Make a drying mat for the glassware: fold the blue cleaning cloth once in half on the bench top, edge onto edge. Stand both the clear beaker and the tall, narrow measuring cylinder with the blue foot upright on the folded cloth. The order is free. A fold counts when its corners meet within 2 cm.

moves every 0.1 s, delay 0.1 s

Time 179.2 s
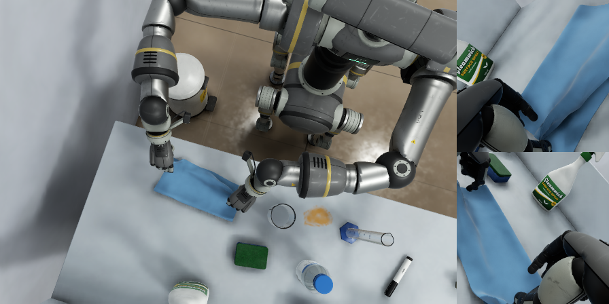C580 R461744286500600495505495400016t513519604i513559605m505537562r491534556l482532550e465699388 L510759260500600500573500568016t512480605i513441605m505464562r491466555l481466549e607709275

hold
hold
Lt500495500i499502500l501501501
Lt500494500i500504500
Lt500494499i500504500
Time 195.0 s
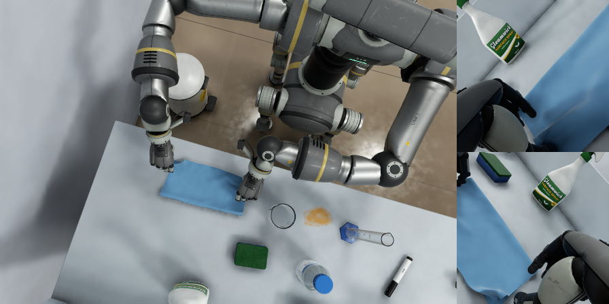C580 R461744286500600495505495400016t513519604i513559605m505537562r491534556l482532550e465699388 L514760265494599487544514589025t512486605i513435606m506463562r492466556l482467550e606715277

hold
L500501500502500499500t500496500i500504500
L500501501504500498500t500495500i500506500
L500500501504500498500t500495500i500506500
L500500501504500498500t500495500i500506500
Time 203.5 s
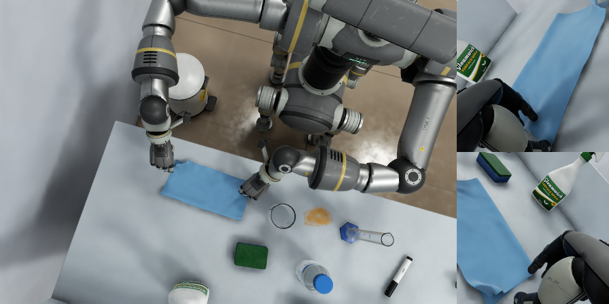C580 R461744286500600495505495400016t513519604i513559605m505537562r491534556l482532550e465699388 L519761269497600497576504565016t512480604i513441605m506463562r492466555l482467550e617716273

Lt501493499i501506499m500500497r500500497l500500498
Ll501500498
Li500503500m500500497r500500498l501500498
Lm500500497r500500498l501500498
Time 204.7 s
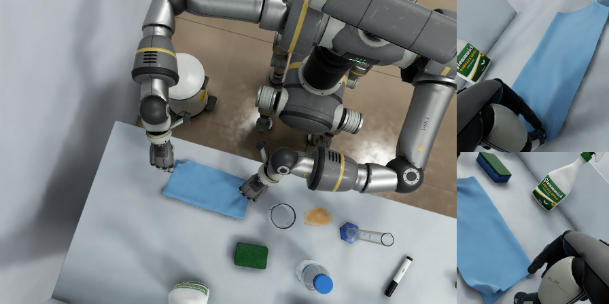C580 R461744286500600495505495400016t513519604i513559605m505537562r491534556l482532550e465699388 L518762268497600497576504565000t514467602i514454603m506463555r492465549l482466544e617717273

L498500498t500493498i500506498r500499498l500499499
L498500498
Li501506498m500500499
L499501499t500493498i501507498
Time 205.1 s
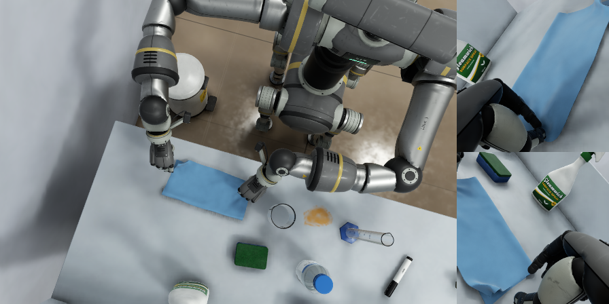C580 R461744286500600495505495400016t513519604i513559605m505537562r491534556l482532550e465699388 L517762267497600497576504565000t513466602i514454603m506462553r492464547l482465543e616717273

hold
Lt500492497
Li501508497
Lt500491497
hold
L500497500t501491497e500495499
L500491500e501492498
L502486500e503491497
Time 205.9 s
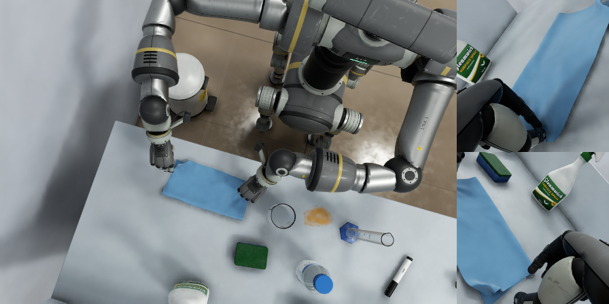C580 R461744286500600495505495400016t513519604i513559605m505537562r491534556l482532550e465699388 L517762267497600497576504565000t513466603i514455603m506462552r492464547l482465543e615716273

L505483500e506491497
L507482500r499500500e507490497
L507484500i501507497
L505489500t499505502i499496502m499501510r500502508l501502507
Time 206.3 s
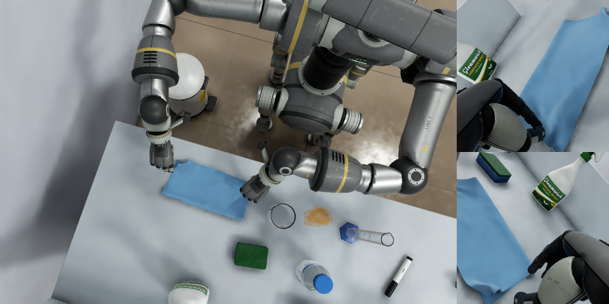C580 R461744286500600495505495400016t513519604i513559605m505537562r491534556l482532550e465699389 L519755267497600497576505565000t514464602i514456603m506462552r492464547l482465543e617712272

Lt500501501i500498501m499501509
Lt500494498i501505498m500500505r500501504l500501503
Lt500502501i500498501m500500503r500500502l500500502
Lt500498500i500501500m500500501r500500501l500500501
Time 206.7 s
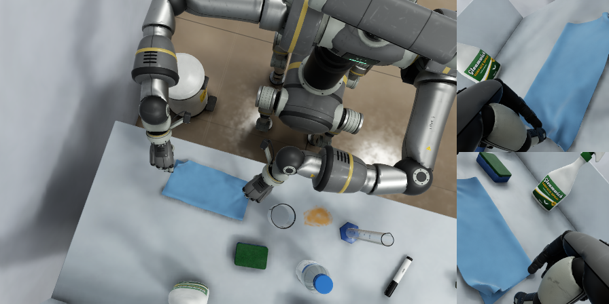C580 R461744286500600495505495400016t513519604i513559605m505537562r491534556l482532550e465699388 L520752267497600497576504565000t513465603i514455604m505463561r492466554l482467549e618711271

Lt500501500i500499500
Lt500511501i499490501
Lt500521501i499480501m500500501
Lt500522501i499480501
hold
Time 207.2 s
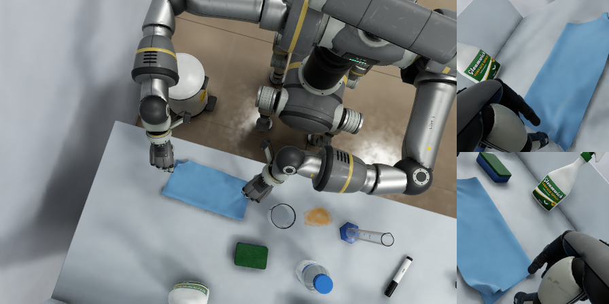C580 R461744286500600495505495400016t513519604i513559605m505537562r491534556l482532550e465699388 L520752267497600497576504565009t513476605i513444605m505464562r492466555l482467550e618711271

hold
hold
hold
hold
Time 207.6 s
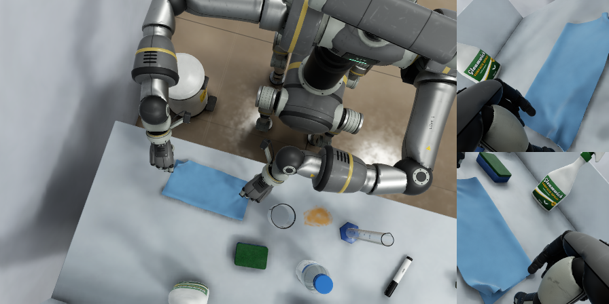C580 R461744286500600495505495400016t513519604i513559605m505537562r491534556l482532550e465699388 L520752267497600497576504565030t513490605i513432606m505464563r492466555l482467550e618711271

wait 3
L500501501501498500500
L499503501501494500500
L498505502500491500500
L498507502500488500500
L499508502500489500500
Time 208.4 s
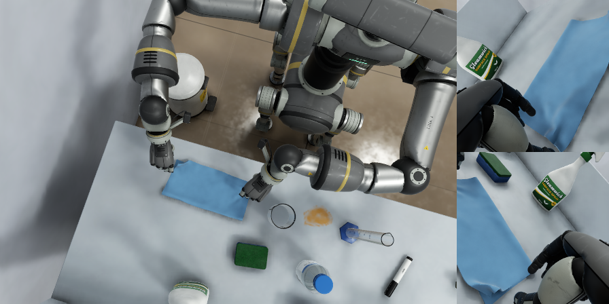C580 R461744286500600495505495400016t513519604i513559605m505537562r491534556l482532550e465699388 L520753267497600497571504571030t513490605i513432606m505464563r492466555l482467550e617712272

L499508501500493500500
L500509500500497499500
L500510500
L500511501500500500500
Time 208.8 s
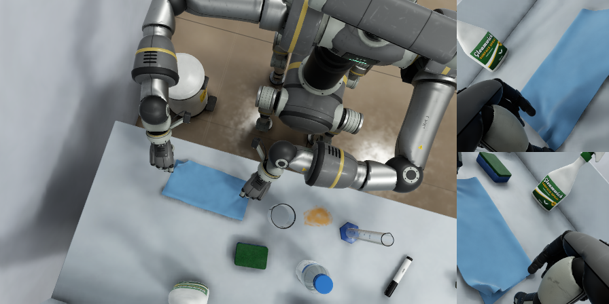C580 R461744286500600495505495400016t513519604i513559605m505537562r491534556l482532550e465699388 L519757268498600497562503578030t513490605i513432606m505464563r492466555l482467550e614714273

L500511501
L500508500
Le500498500
hold
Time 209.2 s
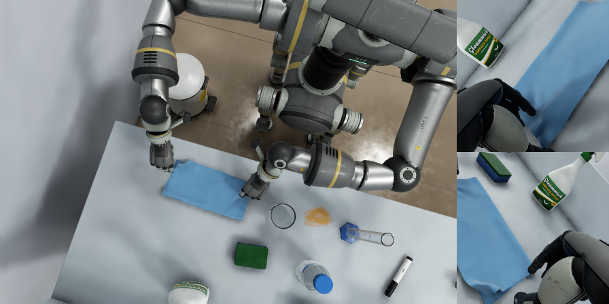C580 R461744286500600495505495400016t513519604i513559605m505537562r491534556l482532550e465699388 L519761268498600497562503578030t513490605i513432606m505464563r492466555l482467550e614716273

hold
Lt500498500
L499500499t500494500i500504500
L499500498t500494500i500505500
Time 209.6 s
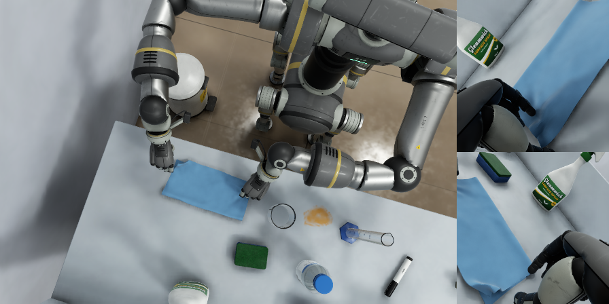C580 R461744286500600495505495400016t513519604i513559605m505537562r491534556l482532550e465699388 L519761268498600497562503578030t513490605i513432606m505464563r492466555l482467550e614715273

L498500498t500495500i500505500
L498500498t500495500i500506500
L498500498t500495500i500506500
L499500498t500495500i500506500
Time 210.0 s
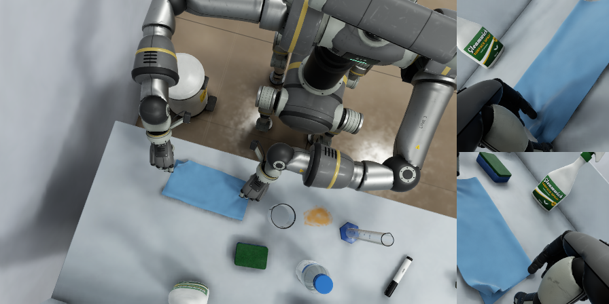C580 R461744286500600495505495400016t513519604i513559605m505537562r491534556l482532550e465699388 L519761267498600497562503578020t513483605i513438606m505464563r492466555l482467550e613715274

L499499498t500495500i500506500
L498500498t500494500i500506500
L498500498t499495500i500506500
L499500498t499494500i500507500
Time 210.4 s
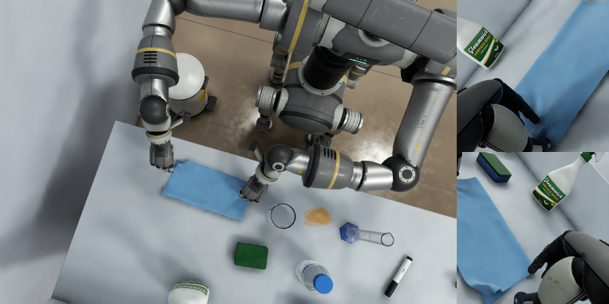C580 R461744286500600495505495400016t513519604i513559605m505537562r491534556l482532550e465699388 L518761266498600497562503578010t513477605i513445606m505464563r492466555l482467550e613715274

L499500498i500504499
L498500498t501492498i501508498m500500499
L498500498t501487496i502512496m500500497r500500498l500500498
L499500498t501487495i502513495l501500498
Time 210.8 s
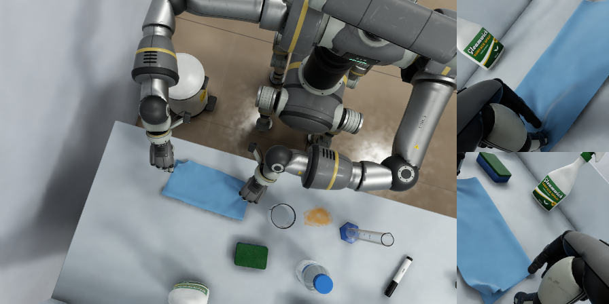C580 R461744286500600495505495400016t513519604i513559605m505537562r491534556l482532550e465699388 L517761265498600497562504578000t513470605i513453605m505464562r492466555l482467550e612715274

Li502510496m500500497r500500498l501500498
Lt501491497i502508497m500500497r500500498l501500498
Lt500493498i501507498r500500498
Li500506498m500500497r500500498l500500498
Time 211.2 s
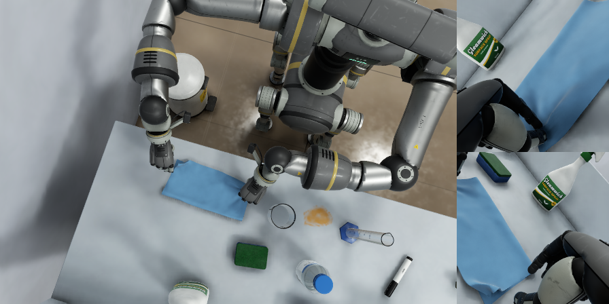C580 R461744286500600495505495400016t513519604i513559605m505537562r491534556l482532550e465699388 L517761265498600497562503578000t513468604i515455605m505463558r492466552l483467547e612715274

Lt500494498i500505498r500500498l500500498
Lm500500498r500500498
Lm500499498r500499498l500499499
hold
Ll500499499
Lr500499499
L500499500
L498496498
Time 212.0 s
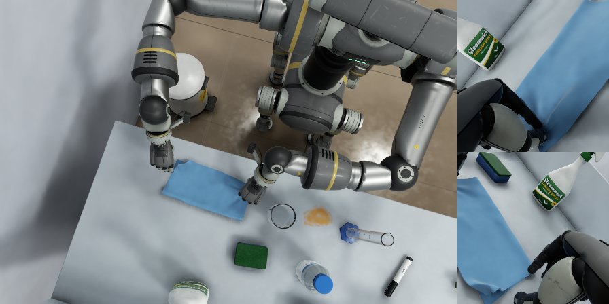C580 R461744286500600495505495400016t513519604i513559605m505537562r491534556l482532550e465699388 L517761265498600497562503578000t513468604i514455605m505462554r492465548l482466544e612715274

L497492497
L497491497
L497491497
L498494498m500500501
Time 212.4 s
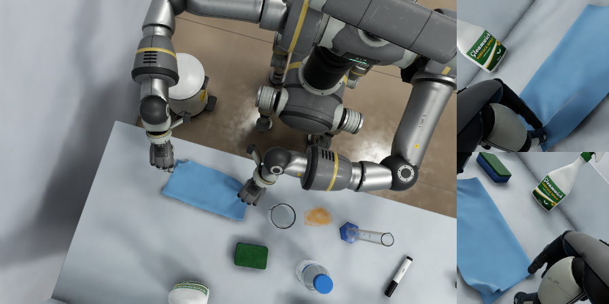C580 R461744286500600495505495400016t513519604i513559605m505537562r491534556l482532550e465699388 L516758264498600497562503578000t513468604i514455605m505462554r492465548l482466544e612714274

hold
hold
L498491495
L496482491
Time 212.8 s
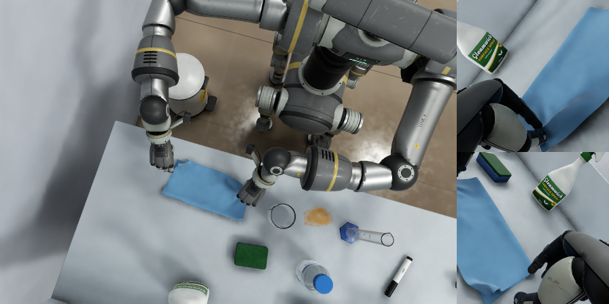C580 R461744286500600495505495400016t513519604i513559605m505537562r491534556l482532550e465699388 L516757263498600497562503578000t513468604i514455605m505462555r492465548l482466544e611713274

L494479490
L495483492
L497490495
L499496498r499500500
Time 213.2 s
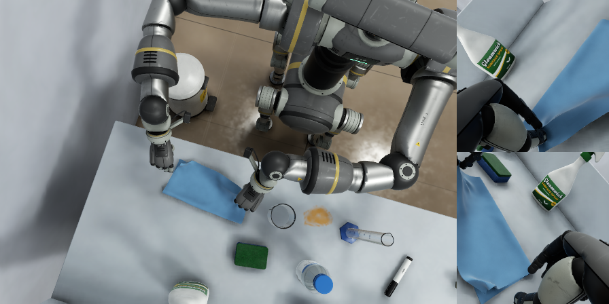C580 R461744286500600495505495400016t513519604i513559605m505537562r491534556l482532550e465699388 L514749260498600497562503578000t513468604i514455605m505462555r492465548l482466544e609709274

hold
hold
L502508503e502501499
L504515506
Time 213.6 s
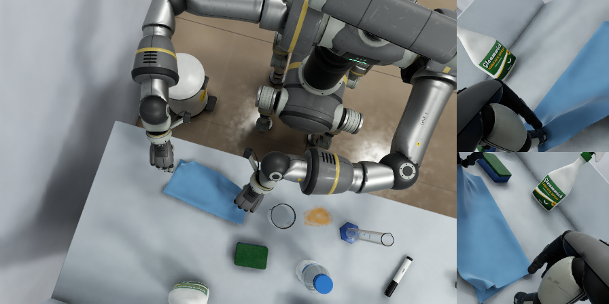C580 R461744286500600495505495400016t513519604i513559605m505537562r491534556l482532550e465699388 L513749259498600497562503578000t513468604i514455605m505462555r491465548l482466544e609709275

L505519506
L505518506
L504516504
L502512502
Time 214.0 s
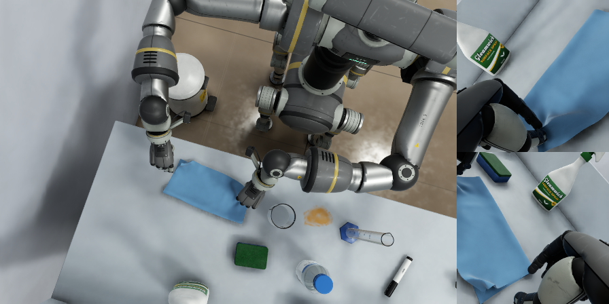C580 R461744286500600495505495400016t513519604i513559605m505537562r491534556l482532550e465699388 L515756262498600497562504578000t513468604i514455605m505462555r491465548l482466544e611712274

L501511501
L500510501
L500506500
hold
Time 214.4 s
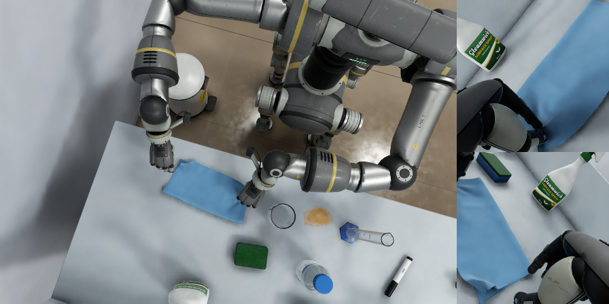C580 R461744286500600495505495400016t513519604i513559605m505537562r491534556l482532550e465699388 L516761262498600497562503578000t513468604i514455605m505462555r491465548l482466544e611715274

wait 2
Lt500496499i500503499m500501500r500500501l500500501
Lt500502500i500497500m500501503r501501502
Lt500510501i499489501r500501505l501501505
Lt500512501i499487501m500502504r500500504l500501503
Lt500509500m500501504r500500503
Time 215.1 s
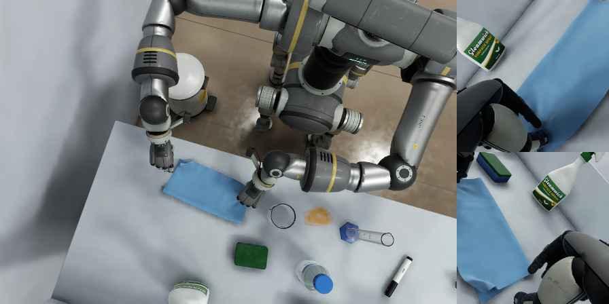C580 R461744286500600495505495400016t513519604i513559605m505537562r491534556l482532550e465699388 L516761262498600497562503578005t513473605i513449605m505463558r492466552l482467547e611715274

Lr500500502l500500501
hold
Lm500499501l500500501
Lm500499501r500500501l500500501
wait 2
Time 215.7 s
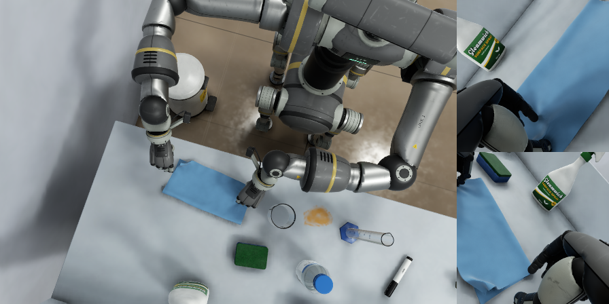C580 R461744286500600495505495400016t513519604i513559605m505537562r491534556l482532550e465699388 L516761262498600497562503578015t513480604i513441606m505464562r492466555l482467549e611715274

Ll501500501
L500496501
L501488501
L502484501e503489497
L505486501499502501500e508490496
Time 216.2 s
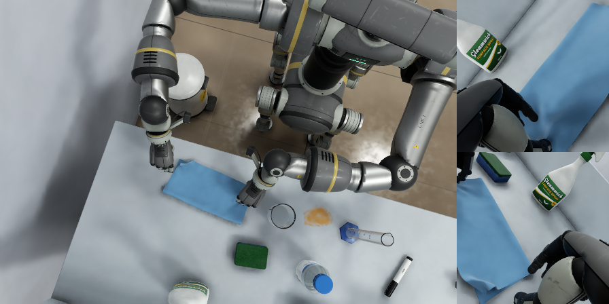C580 R461744286500600495505495400016t513519604i513559605m505537562r491534556l482532550e465699388 L516757263498600497562503578015t513480604i513441606m505463562r492466555l482467550e611714274

L507490502497506503500
L508492503496511506500
L509494504495513507500
L511494504495514508500
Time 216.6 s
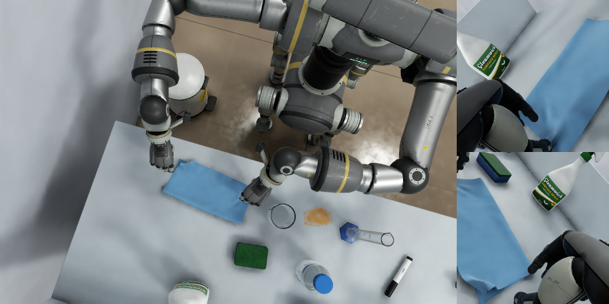C580 R461744286500600495505495400016t513519604i513559605m505537562r491534556l482532550e465699388 L519753264491599493570511570015t513480604i513441606m505463562r492466555l482467550e617712272

L513493505494515508500
L514493505494515508500
L513494505494514507500
L512494505495513507500e526499497
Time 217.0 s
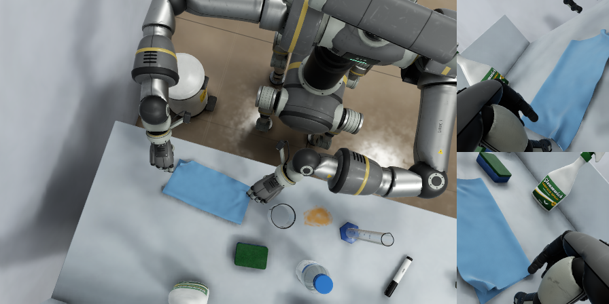C580 R461744286500600495505495400016t513519604i513559605m505537562r491534556l482532550e465699388 L524750265478597488581525552015t513480604i513441606m505463562r492466555l482467550e630714269

L510495504496511506500e522498498
L507496502497508504500e516500499
L504498501498505502500
hold
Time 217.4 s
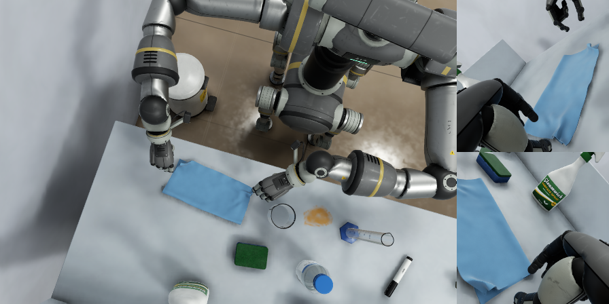C580 R462744286500600495505495400016t513519604i513559605m505537562r491534556l482532550e465699388 L527748267469594486586534539015t513480604i513441606m505463562r492466555l482467550e639714269

hold
hold
Lt500501500i500498500m500500501
Lt500508501i500491501m499499509r500500503l500501501
Lt500518502i501483501m499492527r499499522l501503511
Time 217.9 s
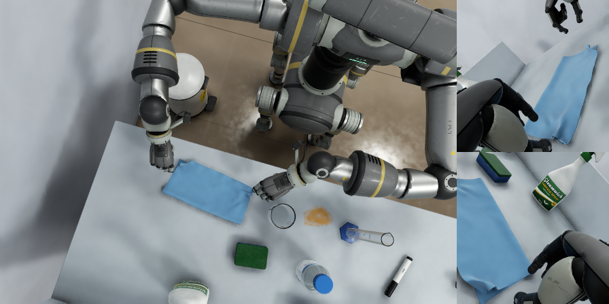C580 R461744286500600495505495400016t513519604i513559605m505537562r491534556l482532550e465699388 L527748267469594486586534538016t513480604i513440606m505464563r492466555l482467550e640714269

Lt500525500i502476499m498468539r497478543l499493531
Lt500522497i503482498m499450530r497453541l496465538
Li503488497m499457513r499453522l493448524
Li503495498r500470504l495458504
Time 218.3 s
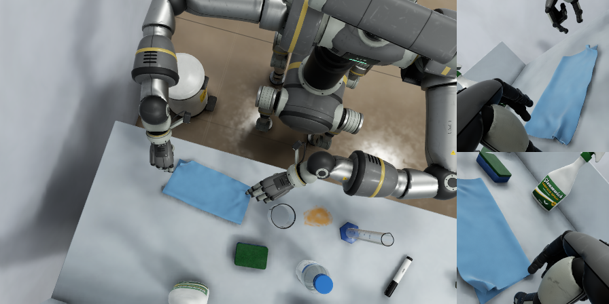C580 R461744286500600495505495400016t513519604i513559605m505537562r491534556l482532550e465699388 L527748267469594486586534538074t513507604i515415605m503425605r489434603l480447590e640714269

Lm500492500r501484498l499480495
Lt500501500i501499500l500491495
hold
Rt500498501i500504501m500500503 Ll499495497
